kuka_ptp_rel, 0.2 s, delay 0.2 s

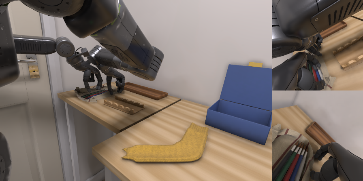R joints 52 40 -57 84 23 -96 85, 544 -357 18, -7 -6 -100, 57 -82 1, 38, tips 15 20 124, 24 73 125, 6 74 125, -10 41 66, -21 39 60. L joints 73 -12 -86 59 58 -51 31, 480 -246 58, -7 -7 -99, -68 73 0, 38, tips 15 -21 124, 23 -73 125, 6 -73 125, -10 -41 66, -21 -39 59. Torso joints 328. Base. Camera -242 -285 273, 93 -22 -30, -22 -97 3

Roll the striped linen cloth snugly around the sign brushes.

R: PTP_REL {A1 -0.54, A2 0.89, A3 0.26, A4 1.21, A5 0.18, A6 -0.20, A7 0.18}
R: GRIP(38.1)
L: GRIP(37.5)
